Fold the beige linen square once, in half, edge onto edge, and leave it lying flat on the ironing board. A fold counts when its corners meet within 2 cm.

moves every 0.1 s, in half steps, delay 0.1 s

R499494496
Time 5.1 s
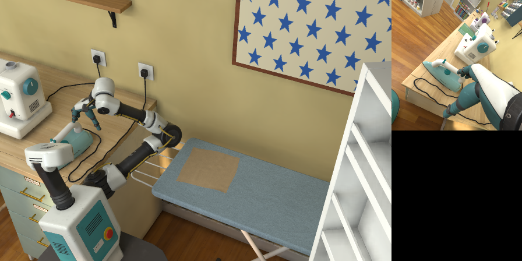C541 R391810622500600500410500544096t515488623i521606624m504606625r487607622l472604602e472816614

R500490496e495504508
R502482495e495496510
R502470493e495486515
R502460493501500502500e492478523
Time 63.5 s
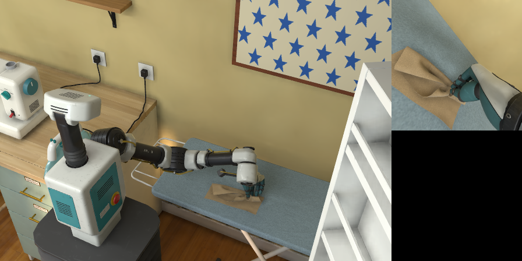C541 R555859574509599491526506596000t518540625i521551626m506545624r487547621l472549609e481827589

R491490482488484496500
R493494481488486496500
R495496481488486496500
R494498485489484498500
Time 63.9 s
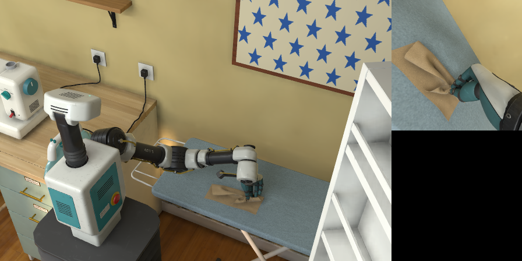C541 R554858570513598484516514598000t518540625i521551626m506545624r487547621l472549609e482826589

R496498489489486498500
R496496495493490498500
hold
hold
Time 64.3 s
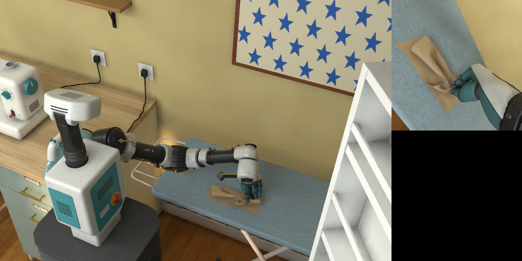C541 R553858568515597479508520598000t518540625i521551626m506545624r487547621l472549609e482826589

hold
Rt501532484i498480491m499494496r500501501l500501500
Rt499516493i499495498m498503499r500508501l498507501
Rt498497499i500508500m498516502r500513500l499514501
Rt497489500i500512500m499515501r500516500l500515500
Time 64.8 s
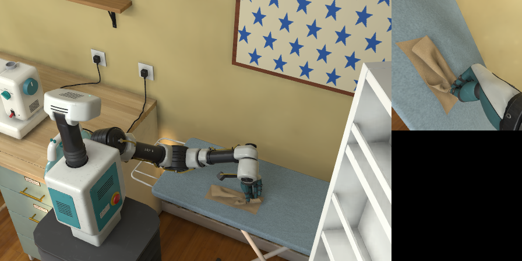C541 R553858568515597479508520598000t517541624i521554627m505549624r487554622l471555610e482826589

Rt497486501i500512499m499515501r500511500
Ri500508499m500508500l501506499
Rt500496500i500503499
Rt501500500m500501500
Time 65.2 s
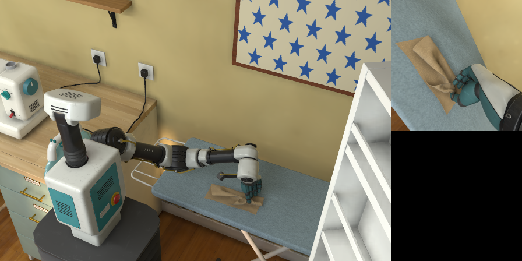C541 R553858568515597479508520598021t515528624i521565625m504565625r487565622l472567609e482826589

Rt500501500i500499500
Rt500501500
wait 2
R497494499
R497482499e502484499
R497466499e503466501
R497450499e503452503
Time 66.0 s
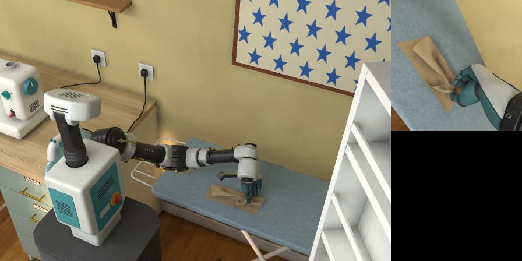C541 R553856568515597479508520598020t515529624i521564625m504564625r487565622l472567609e482823589

R497442499e505450502
R497446499e505452502
R497452499e503454501
R496456500e502454499
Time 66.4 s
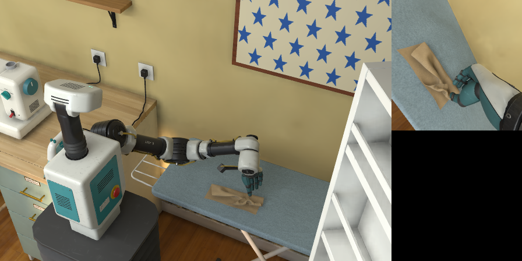C541 R554846568515597479508520598020t515529624i521564625m504564625r487565622l472567609e483813590

R497454499e503454501
R497454499e502454499
R497458499e500456500
R496470500e497464499
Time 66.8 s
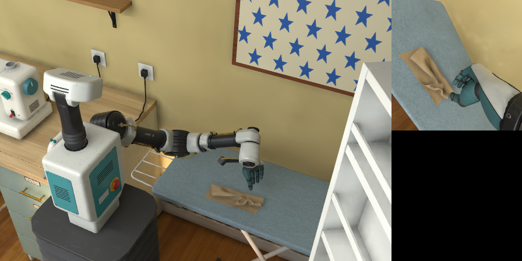C541 R554837568515597479508520598020t515529624i521564625m504564625r487565622l472567609e483803590

hold
hold
hold
hold
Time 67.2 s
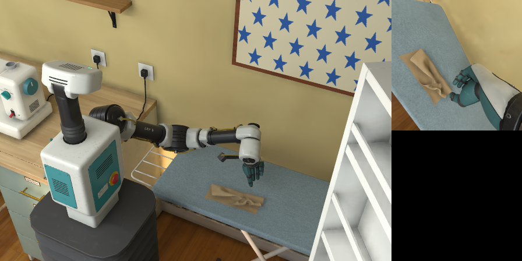C541 R553835568515597479508520598020t515529624i521564625m504564625r487565622l472567609e482801590

hold
Rt499496500i500497500m500503500r500505500l500504500
Rt498484500i500493500m500509500r501510500l502512500
R497494499m500512502r501515502l501513500
